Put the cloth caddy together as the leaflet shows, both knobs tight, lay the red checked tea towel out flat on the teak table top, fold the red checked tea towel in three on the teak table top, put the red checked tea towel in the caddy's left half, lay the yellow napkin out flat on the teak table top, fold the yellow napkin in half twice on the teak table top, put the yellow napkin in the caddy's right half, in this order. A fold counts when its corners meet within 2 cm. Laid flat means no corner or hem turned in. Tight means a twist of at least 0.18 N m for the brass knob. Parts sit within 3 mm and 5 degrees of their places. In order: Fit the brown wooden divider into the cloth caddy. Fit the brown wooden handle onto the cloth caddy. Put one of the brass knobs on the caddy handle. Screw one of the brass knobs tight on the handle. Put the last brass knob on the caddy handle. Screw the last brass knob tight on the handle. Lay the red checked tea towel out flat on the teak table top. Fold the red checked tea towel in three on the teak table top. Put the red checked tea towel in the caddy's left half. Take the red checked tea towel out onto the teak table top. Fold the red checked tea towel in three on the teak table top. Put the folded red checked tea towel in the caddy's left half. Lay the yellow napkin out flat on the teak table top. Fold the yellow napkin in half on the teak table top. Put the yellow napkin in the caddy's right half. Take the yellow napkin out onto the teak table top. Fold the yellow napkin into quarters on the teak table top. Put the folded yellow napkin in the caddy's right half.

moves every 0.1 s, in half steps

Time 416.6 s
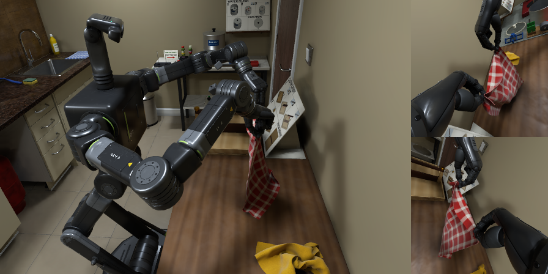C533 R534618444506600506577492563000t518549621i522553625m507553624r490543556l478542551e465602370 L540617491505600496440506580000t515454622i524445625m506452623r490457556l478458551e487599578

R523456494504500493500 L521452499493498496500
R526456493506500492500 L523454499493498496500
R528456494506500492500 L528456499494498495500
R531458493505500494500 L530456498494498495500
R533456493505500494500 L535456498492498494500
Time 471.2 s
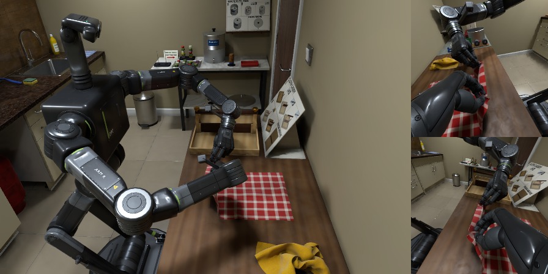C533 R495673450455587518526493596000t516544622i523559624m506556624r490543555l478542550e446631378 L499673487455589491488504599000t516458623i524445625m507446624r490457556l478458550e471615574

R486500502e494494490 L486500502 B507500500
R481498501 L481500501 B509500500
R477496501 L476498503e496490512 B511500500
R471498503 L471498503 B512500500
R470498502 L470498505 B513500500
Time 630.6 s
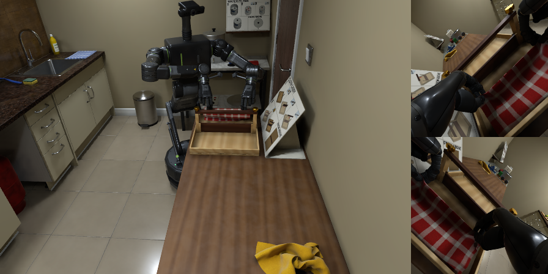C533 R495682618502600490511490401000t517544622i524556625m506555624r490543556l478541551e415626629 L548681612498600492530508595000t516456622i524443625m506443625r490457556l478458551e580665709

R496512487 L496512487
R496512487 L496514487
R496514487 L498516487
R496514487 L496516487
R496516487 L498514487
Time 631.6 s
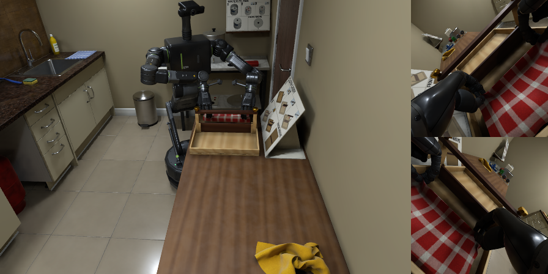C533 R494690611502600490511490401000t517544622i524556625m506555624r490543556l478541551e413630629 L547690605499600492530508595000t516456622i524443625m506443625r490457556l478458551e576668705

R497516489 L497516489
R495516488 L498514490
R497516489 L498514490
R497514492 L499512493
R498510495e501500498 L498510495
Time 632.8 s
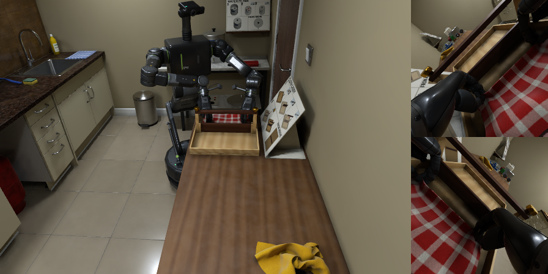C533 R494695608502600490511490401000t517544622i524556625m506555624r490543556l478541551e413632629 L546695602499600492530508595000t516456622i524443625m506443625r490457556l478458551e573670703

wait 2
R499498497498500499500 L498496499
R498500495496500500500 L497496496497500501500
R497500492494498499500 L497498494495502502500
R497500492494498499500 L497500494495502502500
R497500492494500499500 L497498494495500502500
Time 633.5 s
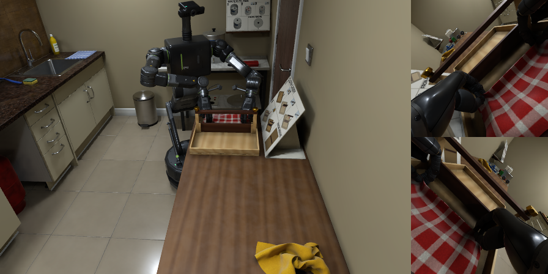C533 R494695606503599487512487402000t517544622i524556625m506555624r490543556l478541551e413632629 L546695601498599490531510595000t516456622i524443625m506443625r490457556l478458551e573670703

R499502493 L497496494495500502500
R499502493496500500500 L497498492
R500500491494498499500 L497498492496500503500
hold
hold
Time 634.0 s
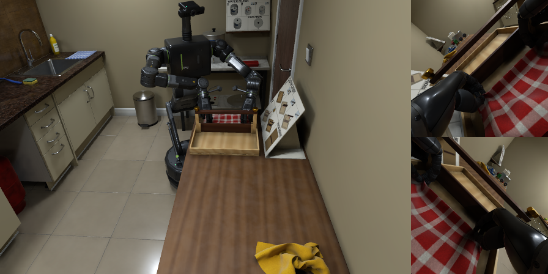C533 R494696604503598483512483402000t517544622i524556625m506555624r490543556l478541551e413633629 L546695598496599487530514594000t516456622i524443625m506443625r490457556l478458551e572671703

L499498502
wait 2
R496498503498502499500t500508497i498494498m500495498r500500501 L499500502496502500500t501491497m500506497r500500501l500500501
R495498502494502499500t499501499i499498499m500499499r500499502l500500502 L500500504491502500500t500499499i499503499m500503498r500502503
R495496502492502498500t498490502i500505500m500506501r500499505l501497505 L500498504490500502500t499510502i500496500m500496500r500501505l501502505
R497496501494500499500i500504500m500505501r500498505l500498505 L499494502i500498500m500497500r500502505l501503507
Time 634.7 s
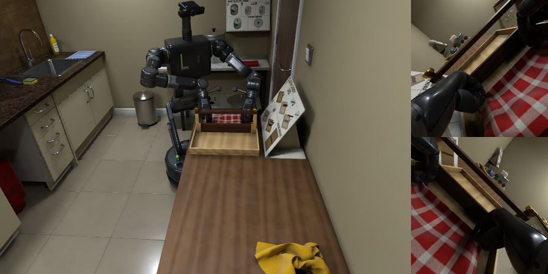C533 R494696603504598480511479403000t516542622i523557625m506556624r490542558l478541553e413633629 L546695599495598482531518593000t516458623i524443625m506443624r490459559l478459553e573672705

R498494499496500500500t499484503i500510501m500511502r500499504l500499503 L498494499495500502500t499516502i500491501m500491501r500501504
R498494499496500500500t500493501i500504501m500504501l500500502 L496492498495500502500t500506501i500497501m500497501r500500502l500501504
R499486502t500492500i500507500m500507500r500500502 L499486502t500508500i500493500m500493500r500500502
R498478508t500499500i500501500m500501500r500500502l501500502 L499476506t500501500i500499500m500499500r500500502
R500472509t500494500i500506500m500506500r500500502 L500472509t500506500i500494500m500493500r500500502
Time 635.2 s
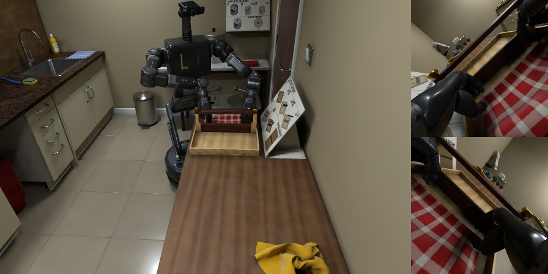C533 R494694604504597477511477403024t515528624i524566625m506566625r490541563l478539558e413633629 L546693598494598479530522593023t515472624i524434625m506434625r490459564l479461559e573672706

R500472509t500494500i500506500m500506500r500500502l500500502 L497472510t500507500i500493500m500493500r500500502
R501472512502500501500t500494500e503480499 L498472512503500499500t500506500m500494500
R501472516504500500500r500499501l500500501 L499470515505500498500
R500470518506500501500r500499501 L500470518508500497500i500499500e511476497
R500470518508500502500 L500470518508500497500
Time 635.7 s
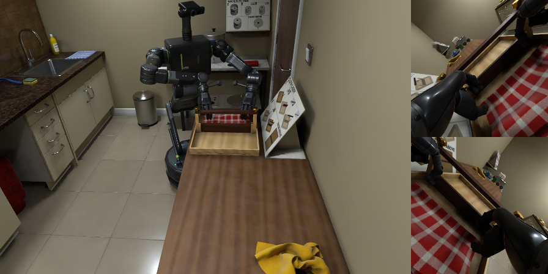C533 R494687607504598479511479403036t515521624i524572625m506572625r490541565l478539559e413628629 L546686602495598482530518593036t515478624i524428625m506428625r490459566l479461559e576669706

R500470518508500502500 L500468518508500497500
R501472521509500500500 L500470518506502497500
R501470521507500499500 L502468517506500497500
R498470517506500501500 L502472517507500499500
R496480512 L501478512
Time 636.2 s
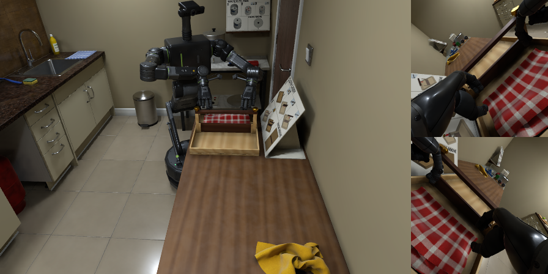C533 R494680611503599486511485402036t515521624i524572625m506572625r490540566l479539559e413625629 L547679606497599488531512594036t515479624i524428625m506428625r490459566l479461559e578664705

L499490506503500499500
L498496504501500498500
L497498501
hold
R499498502
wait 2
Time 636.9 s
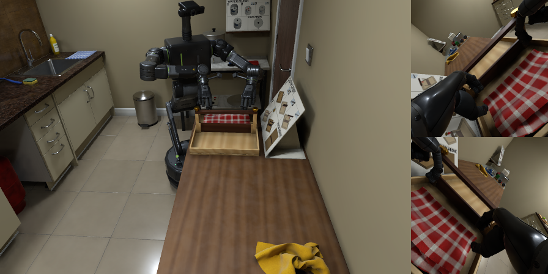C533 R494679612502599486511486402036t515521624i524572625m506572625r490540566l479539559e413624629 L547678607497599489531511594036t515479624i524428625m506428625r490459566l479461559e578664705

R499502502t500499500i500501500m500501500 L496502503t500501500m500499500
R500508504t500497500i500503500m500503500 L496506507t500502500i500498500m500497500
R500516509498500499500 L497516510497500501500t500503500
R500522513 L498522512495500502500i500498500
R501526516496500498500t500498500i500502500m500502500 L497526514t500503500i500497500m500498500
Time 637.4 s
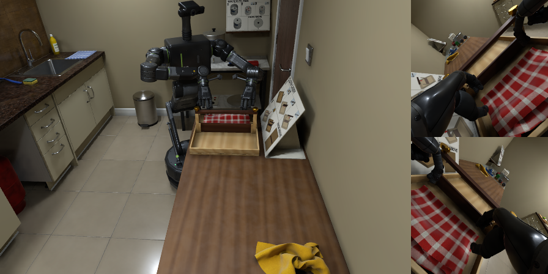C533 R495683613503599486511485402041t515519624i524575625m506575625r490540566l479539559e414626629 L547682608497599488531513594041t515481624i524426625m506425625r490459566l479461559e579666708

R500526513t500498500i500502500m500502500 L497526514496500503500
R500526513496500500500t500497500i500503500m500503500e509510500 L497526514496498503500t500504500i500496500m500497500
R498524512496500500500 L495526513t500502500i500498500m500498500
R499518511t500497500i500503500m500503500 L496520512497500501500t500503500i500498500m500497500
R498512508498500499500i500502500 L496514507
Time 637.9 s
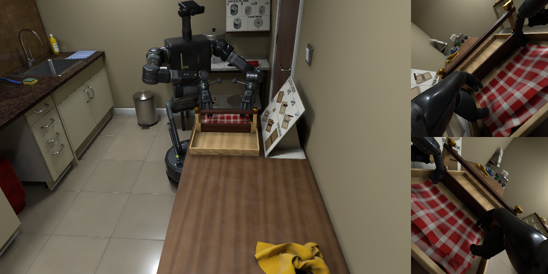C533 R495689616503598483511482402048t515516624i524578625m506578625r490540566l479539559e416630629 L546688611495599485530516594048t514485624i524422625m506422625r490459566l479461559e579670713

Rm500501500 L497506505
hold
hold
hold
R497500501
R497504501 L498500499
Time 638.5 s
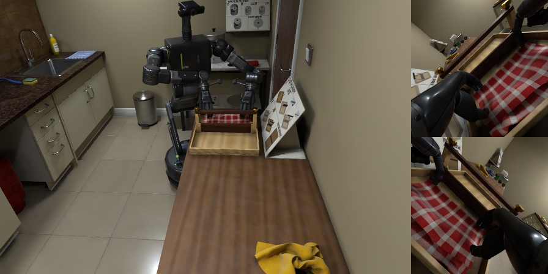C533 R495690616503598482511482402050t515514624i524579625m506579625r490540566l479539559e416630629 L546689611495599485530516594050t514486624i524421625m506420625r490459566l479461559e579670714

R497506501 L498504499
R497508501 L498508499
R499508502 L497510501
R499510502 L497510501498500499500
R496510503 L497510501
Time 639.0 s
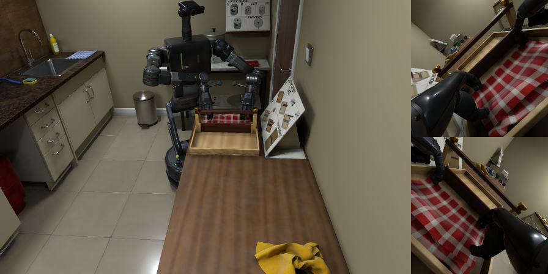C533 R495693616503598482511482402050t515514624i524579625m506579625r490540566l479539559e416632629 L546692611496599484530516594050t514486624i524421625m506420625r490459566l479461559e579671714

R496510503 L497510501
R497510501 L499510502t501500500
R499510502498500499500 L499512502
R499510502 L500508500
R498508504 L498506499
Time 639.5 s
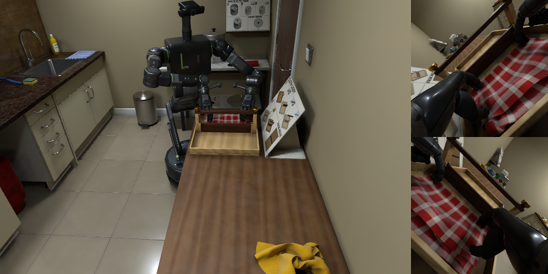C533 R495696617504598482511481402050t515514624i524579625m506579625r490540566l479539559e417634630 L547695611496599484530517594050t515485624i524421625m506420625r490459566l479461559e578672715

R497506501 L498504499
L497502501
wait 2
Rt501500500 Lt499501500
hold
R497500501 L497502501
hold
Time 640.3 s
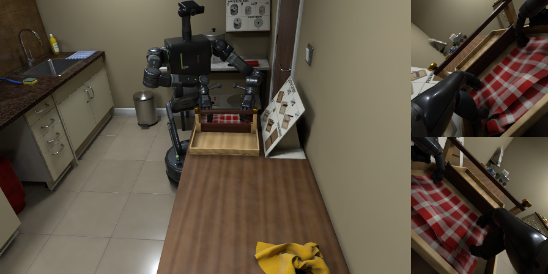C533 R495696617504598482511481402050t515514624i524579625m506579625r490540566l479539559e417634630 L546695611496599484530516594050t515485624i524421625m506420625r490459566l479461559e578673715

R497502501
hold
Lt500502500
hold
Rt500499500
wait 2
R500502500500500500500 L499500502500500500500i500499500
R498502499506500501500 L498502499505500498500
R499504497510500503500 L499504497511500497500
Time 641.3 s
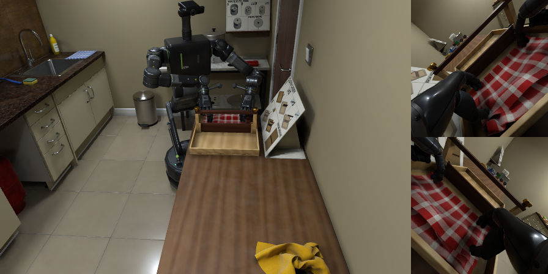C533 R495697616503599483511483402050t515514624i524579625m506579625r490540566l479539559e416635630 L547695611496599485530515594050t515485624i524421625m506420625r490459566l479461559e578672714

R499504497512500502500t500499501 L497504496513500496500
R498504499512498502500t500499501m500501500 L498504499513500496500t500503501
R498504499513500500500 L498504499514500494500
R498504499512500502500t500498500i500501500 L498504499514500494500t499503501m500499500
R498504499512500502500 L498504499514500494500t499503500
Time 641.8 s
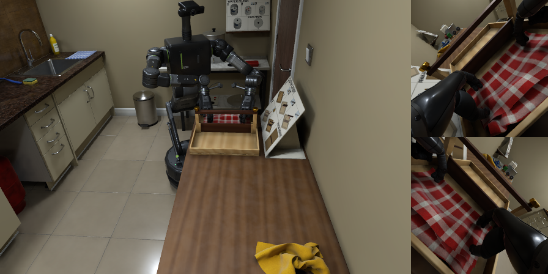C533 R495697616502600495512494401051t515515625i524579625m506580625r490540566l479539559e415635630 L546696610500600497531502595051t515486625i524420625m506420625r490459566l479461559e576670708

R498504499512500502500t500497500 L500504500512500495500t499503500
L500502500508500497500
hold
hold
Rt499497500
R499502502 L499500502t499503499
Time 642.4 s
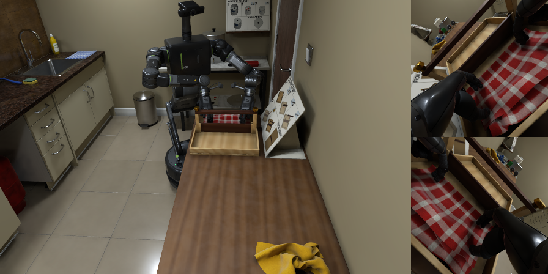C533 R495698616501600500512500401052t515514625i524580625m506580625r490540566l479539559e415635630 L547697610502600504531496595052t515486625i524420625m507420625r490459566l479461559e575668705

L499502502
Rt499497499
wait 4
Rt500498501 Lt499502501
hold
Rt500501501i500498500m500498500 Lt499499501i500502500m500502500
Rt500504500 Lt500496500
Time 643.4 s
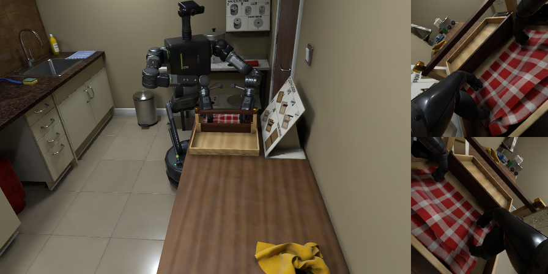C533 R495698616501600500512500401051t515514624i524580625m506580625r490540566l479539559e415635630 L546697610502600504531496595052t515487625i524421625m507420625r490459566l479461559e575668705

R499502497t500509499i500495500m500495499r500500498l500500498 L498502499t500491499i500505499m500505499r500500498l500499498
R500502496t501516497i499493499m500493498r500500497l501500497 L497502496497500501500t501484497i499508499m500507498r500500497l501500497
R499502493t501519497i499492499m500492498 L497502494t501482497i499508499m500508498l501499497
R499502493498500499500t501517497i499492499m500493499r500500497l501501497 L497500494t501484497i499508499m500508499r500500497l501499498
R498500495t501509499i500495500m500495500r500500497 L497498494t499505502i501499501m500499502r500500503l500500503
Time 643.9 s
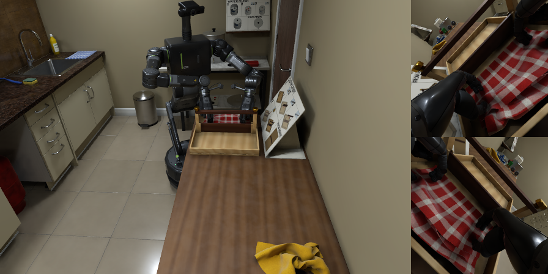C533 R495699615501600500512500401026t516529622i523570624m506570623r490540563l479540556e415635630 L546698609502600503530497595025t516470622i523431624m506430623r490459562l479460556e575668705

R498500495t499493502i501503501m500503502r500500504l500500503 L496498495497500501500t499507502m500497502
R498500495496500500500t499496502i501501501m500501501r500500504 L496500495t499507502i501499501m500500501
R498500495t499502500i500498500m500498500r500501501l500500501 L496502498t500501501i500501500m500502500
R499502497t500507499i500495499m500495499r500500497l500500497 L496502498t500502501i500502500m500501500
R498502495t500513497i499493498m500493498r500500497l500500497 L497502496498500499500
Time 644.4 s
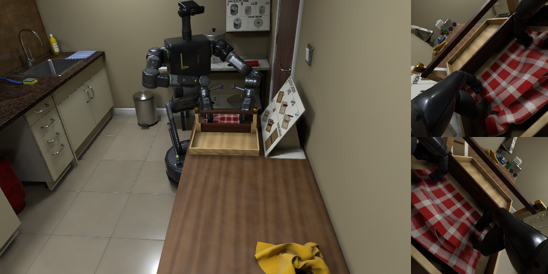C533 R495698614501600499512499401023t516530623i523568625m506568624r490541563l479540557e415635630 L546697608501600502531498595029t515474624i524430625m506429625r490459566l479461560e574668704

R499502493t499497501i500501501m500501501r500500503l500499503 L497504496t500496499i500503499m500503499r500500499l500500499
R499500493498500499500t499494502m500502501 L497504496t500499500i500502500m500501500r500501500l500501500
R500500496t500499501i500500501m500499501r500500502l500500502 L497502496t500496500i500504500m500504500
R499502497t500509498i500494498m500494498r500500497l500500498 L496502495497500501500m500504501r500500501
R499502497t501513497i499492498m500492498r500500497l501500497 L496502495t500496500i500505500l500499500
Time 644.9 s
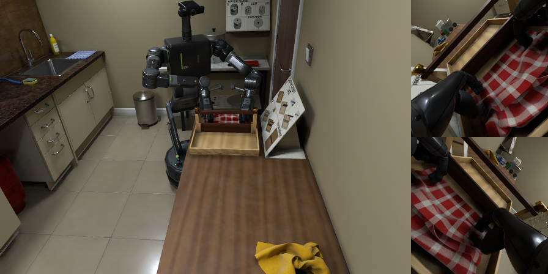C533 R495699612501600498512498401016t516534623i523565625m506565624r490540565l479539559e415635630 L545697606501600501530499595027t515475625i524434625m506433625r490460566l479462560e574669703

R498502495498500499500t501512496i500493498m500494498r500500497l501501497 L496502495t500494500i500505500m500505500
R498500495t501508497m500496499r500500497l501501497 L497502494t500499500i500505500m500506500
R498500495t500505498i500496499m500496499 Li500505500m500506500
R498500495498500499500m500497500r500500497l500500498 L496502495497500501500t501492498i500502499m500502499r500500499
R500500496t500504499r500500497l500500498 L496502495t501484497i499504499m500503498r500500497l500500498
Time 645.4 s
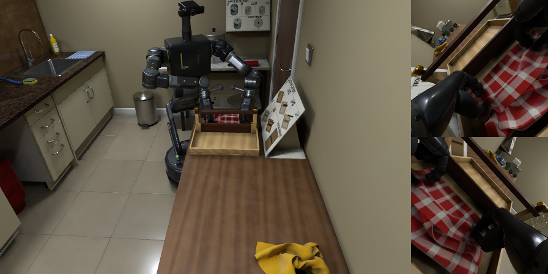C533 R496699611501600497512497401000t517544620i523559623m506558623r491540560l479540554e415636630 L545697605501600500530499595020t515476625i524441625m506440625r490460566l479461560e573669702

R500502496497500501500t500505499i500497500m500497500l500500498 L496502495t502478495i499506498m499505497
R500502496r499501498l500501498 L496502495t502482495i499506498m499506497r500500497l501500497
R497502496t500506498i500497500m500497499 L496500495t501489496i499505498m500505498r500500497
R497502496t500508498i499497500m500497499r500501499l500501499 Lt501492497r500500497l501499498
Ri499497499m500496499r500501499l500501499 L498500499i499505499r500500497l500500498
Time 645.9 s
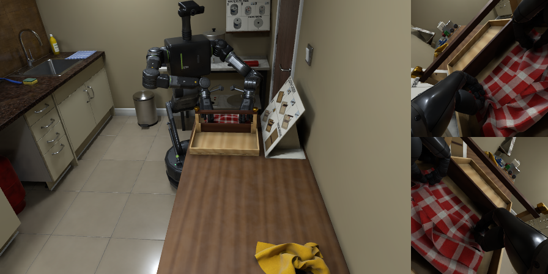C533 R496699610501600496512496401000t516543621i523556624m506557623r490541557l479541552e415636630 L544698604501600499530500595000t516459621i523444624m506445622r490460562l479460556e572669702

Ri499497499 L500502500m500503500r500500497l500500498
Rt500509497i500496499m499496499r500501499 Lt501492497i499506498l500500498
Ri500495499r500501499 Li499507498m499504499r500499497l500499498
Rt500510496m499495498 Lt501491497l500499498
Rm500495498 L499502502l500499498
